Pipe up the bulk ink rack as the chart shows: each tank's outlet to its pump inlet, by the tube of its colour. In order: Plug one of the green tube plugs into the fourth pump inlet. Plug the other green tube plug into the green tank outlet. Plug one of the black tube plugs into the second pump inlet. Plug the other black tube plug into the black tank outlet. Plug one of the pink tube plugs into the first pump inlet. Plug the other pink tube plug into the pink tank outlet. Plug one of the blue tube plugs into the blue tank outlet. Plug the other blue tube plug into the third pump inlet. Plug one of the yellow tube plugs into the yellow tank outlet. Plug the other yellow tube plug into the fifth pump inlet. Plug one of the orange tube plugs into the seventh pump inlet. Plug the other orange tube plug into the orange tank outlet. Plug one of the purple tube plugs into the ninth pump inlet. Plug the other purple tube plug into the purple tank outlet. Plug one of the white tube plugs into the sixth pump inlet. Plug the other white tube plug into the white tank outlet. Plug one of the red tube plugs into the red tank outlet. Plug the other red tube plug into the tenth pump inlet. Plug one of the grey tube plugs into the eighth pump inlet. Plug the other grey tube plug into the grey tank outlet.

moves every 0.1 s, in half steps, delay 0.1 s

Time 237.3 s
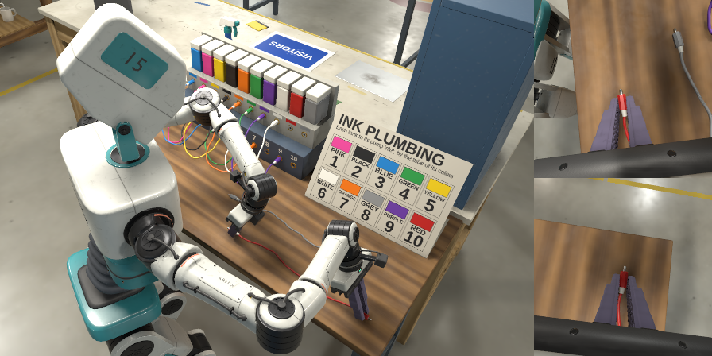C543 R572765406530593477440500420013e515691357 L484765472470593522560500580013e464684517

R498490499 L500490500
R497478501 L500478500
R497460507500498500500 L500460504500502500500
R495446515500496500500 L498444508500504500500
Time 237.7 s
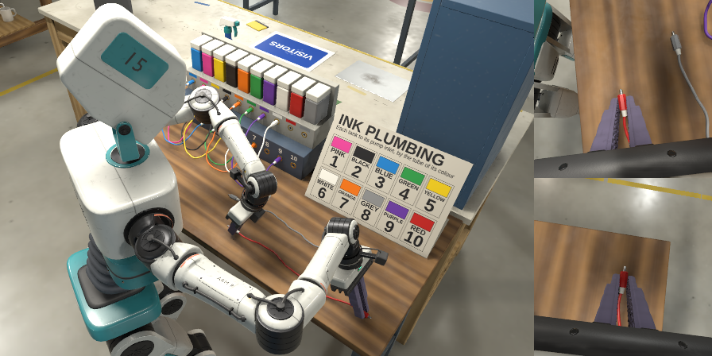C543 R572761406530593477440500420013e514691356 L484761472470593523560500580013e464683518

R490434526500492500500 L497432516500508500500
R485426537500486500500 L495426524500512500500
R478428545500480500500e504470515 L491428533499516502500
R475434552500476500500 L488432539501520503500e474446521
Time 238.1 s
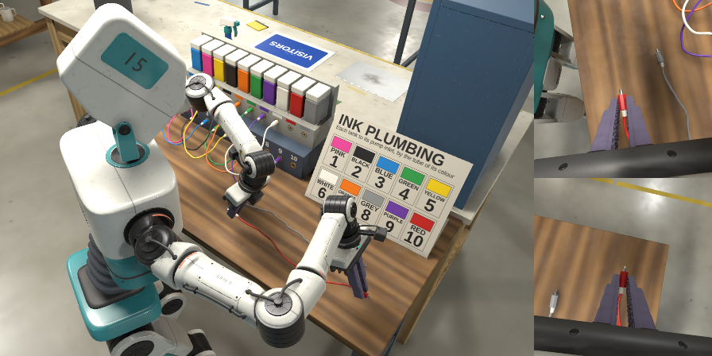C543 R569746413532593481447501415013e515687358 L484746476473593524566500575013e461675521

R470442559500474500500 L489440541502522501500e469436518
R467452564500472500500 L487448540500524500500e465440519
R466462570500470500500 L486454542500526500500e463448522
R465468574499470502500 L486458544502528501500e461450521
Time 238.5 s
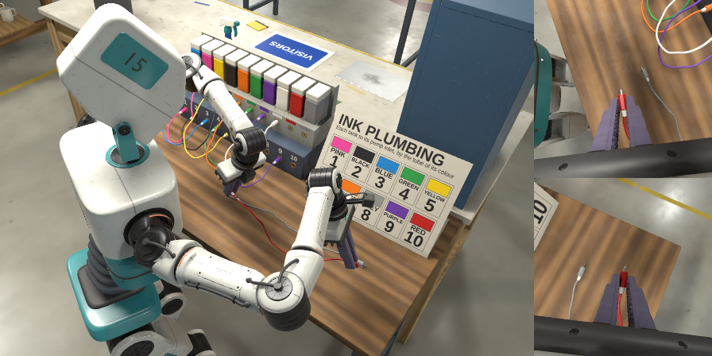C543 R562734426536592488466501406013e516680362 L481733486478593529579500562013e454662526

R463474573499470502500 L484462548501528503500
R461480572502468501500 L484466552500528500500e458464533
R461486577502466501500 L484472552500528500500e452458530
R459488580500468500500 L482474547502528501500
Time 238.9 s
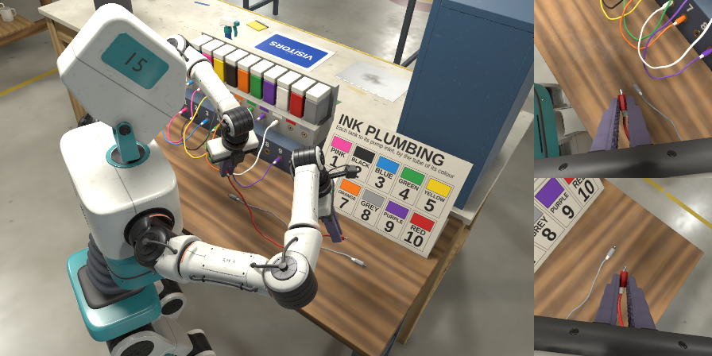C543 R554729443537593496490500401013e519675370 L477725497485593533590500543013e445653533

R459494580500468500500 L481478549502530501500
R462498579502468501500 L483480554500530500500
R460500579502468501500 L481482553499528502500
R459502580500468500500 L480486550500528500500e457498544
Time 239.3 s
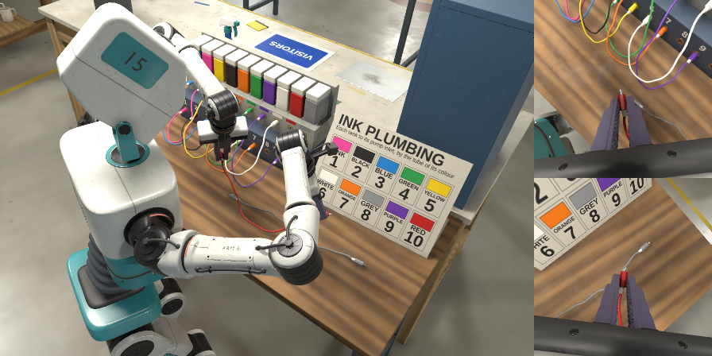C543 R545728460537593505515500401013e522672380 L473720508493593536598500521013e436649542

R462506579500468500500 L481490549502528501500e449490538
R463508578502470501500 L479490548502526501500e444488533
R463512578502470501500 L480490546500526500500
R464518580503470499500e503498555 L482492547500526500500
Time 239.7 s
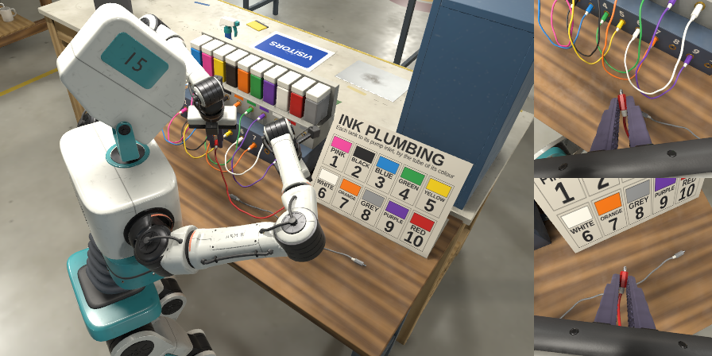C543 R536729478535593514538500407013e524670393 L469718519501593537600499500013e424648552

R467522579501470498500 L482496547502526501500e450514540
R470524577500472500500 L483496545502526501500
R472528577502472501500 L483496545500524500500
R474532578502474501500 L483498545499524502500
